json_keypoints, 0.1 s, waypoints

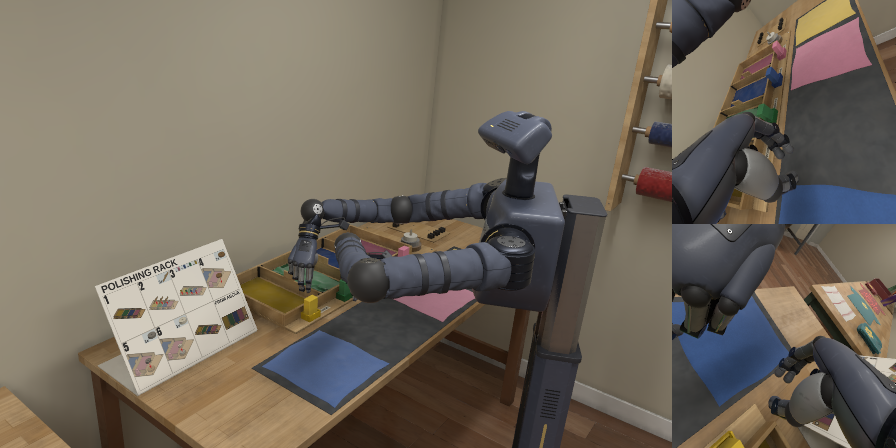R 599 -14 168, 0 0 -100, -2 100 0, 25, tips 15 27 124, 23 67 126, 6 66 125, -10 40 66, -21 39 60. L 449 -7 167, 1 -1 -100, -2 100 -1, 22, tips 15 -28 124, 24 -65 125, 7 -66 125, -10 -40 66, -22 -39 59. Base. Camera 191 1512 1009, 20 -91 -38, -97 -22 4
{"right": {"points": [598.3, -14.7, 287.8, 599.4, -36.7, 167.7, 598.4, 8.1, 167.8], "thumb": [15.1, 26.8, 124.4], "index": [23.4, 66.7, 125.8], "middle": [6.4, 66.4, 125.1], "ring": [-10.2, 40.2, 66.0], "little": [-20.9, 38.6, 59.8]}, "left": {"points": [448.0, -6.4, 287.1, 448.4, 14.1, 167.0, 449.3, -28.2, 167.2], "thumb": [14.7, -28.5, 124.2], "index": [23.8, -65.5, 125.1], "middle": [6.8, -66.0, 124.8], "ring": [-10.0, -40.2, 66.0], "little": [-21.5, -38.7, 59.3]}, "base": [0.0, 0.0, 0.000]}

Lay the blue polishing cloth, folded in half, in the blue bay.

{"right": {"points": [602.5, -17.5, 285.6, 602.9, -40.1, 165.6, 602.0, 4.6, 165.5], "thumb": [14.6, 26.1, 124.6], "index": [23.7, 67.4, 125.6], "middle": [6.5, 67.0, 125.3], "ring": [-10.2, 40.1, 66.0], "little": [-20.7, 38.6, 59.8]}, "left": {"points": [452.6, -9.6, 286.0, 451.8, 11.9, 166.1, 452.4, -30.2, 165.9], "thumb": [14.6, -28.3, 124.0], "index": [23.9, -66.1, 125.1], "middle": [6.8, -65.9, 124.7], "ring": [-10.0, -40.3, 64.7], "little": [-21.0, -39.0, 58.5]}, "base": [-11.8, -0.1, 0.020]}
